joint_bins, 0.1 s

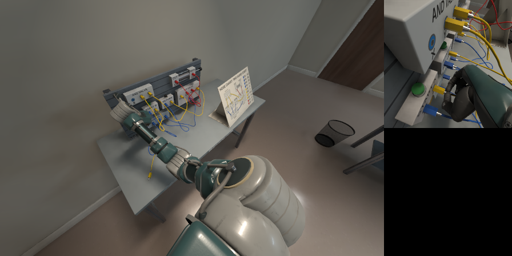R joints 37 9 -6 83 -21 -100 104, 659 -281 921, 47 9 -88, -15 -97 -18, 0, tips 17 37 107, 19 53 109, 7 44 64, -10 43 57, -22 42 52. Torso joints 731. Base. Head -51 48. Camera 105 -65 1450, 42 -52 -74, -78 -63 0

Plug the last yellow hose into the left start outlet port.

128 128 128 128 128 128 128 0 127 123 131 127 134 132 128 128 129 128 128 129 128 128 128 128 128 128 128 128 128
